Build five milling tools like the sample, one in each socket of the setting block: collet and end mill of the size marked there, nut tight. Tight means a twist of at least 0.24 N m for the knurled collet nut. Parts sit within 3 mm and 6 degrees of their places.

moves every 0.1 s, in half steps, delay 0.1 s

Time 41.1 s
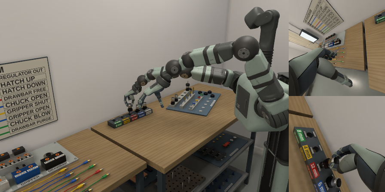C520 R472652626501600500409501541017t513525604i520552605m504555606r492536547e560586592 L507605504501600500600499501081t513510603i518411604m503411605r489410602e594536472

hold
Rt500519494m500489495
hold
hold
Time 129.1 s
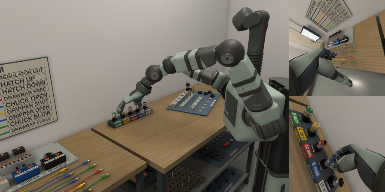C520 R484654638500600501409499540013t513526604i520552605m506551605r492536547e546573583 L486605483501600500600499501081t513510603i518411604m503411605r489410602e572536451

Rt500499500i500501500m500501500
hold
Rt500499500i500501500m500502500
Ri500502500
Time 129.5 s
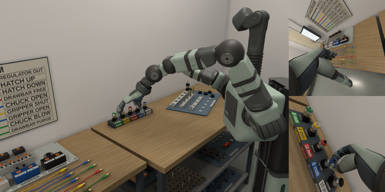C520 R484655638500600501409500540016t513523605i520553605m506551604r492536547e546573583 L486605483501600500600499501081t513510603i518411604m503411605r489410602e572536451

Rt500498500i500503500m500505501
Rt500494499i500506500m500510501r500499502
Ri500507500m500513501r500499504
Rt500496500i500505500m500513501r500499504
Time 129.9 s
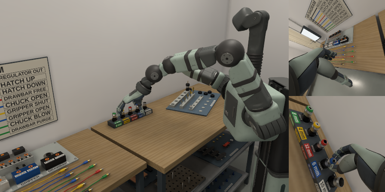C520 R484655638500600501409500540022t513521605i520557605m505554604r492536548e546573583 L486605483501600500600499501081t513510603i518411604m503411605r489410602e572536451

Rm500504500r500499505
Rm500499500r500499504
Rm500497500
hold
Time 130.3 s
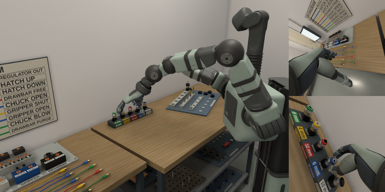C520 R485655638500600501409500541033t513517605i520561605m506564605r492534554e546573583 L486605483501600500600499501081t513510603i518411604m503411605r489410602e572536451

Rr500500501
hold
hold
R503480497t500498500i500503500m500502500
R507462498
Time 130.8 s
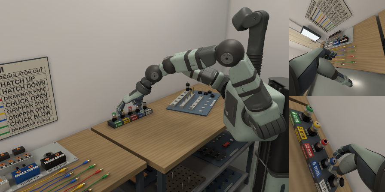C520 R485655638500600501409500541033t513517605i520562605m506562605r492534555e546573583 L486605483501600500600499501081t513510603i518411604m503411605r489410602e572536451

R524454502500504500500i500502500
R549462506500510500500
R582482510500518500500e510466478
R608500516500526500500e509470476
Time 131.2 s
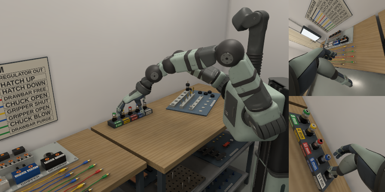C520 R491647639500600501411500545037t512515605i520564605m506564605r492534555e549566581 L486605483501600500600499501081t513510603i518411604m503411605r489410602e572536451

R627508518500530500500
R630510518500528500500
R633512520500530500500
R632512522498530499500
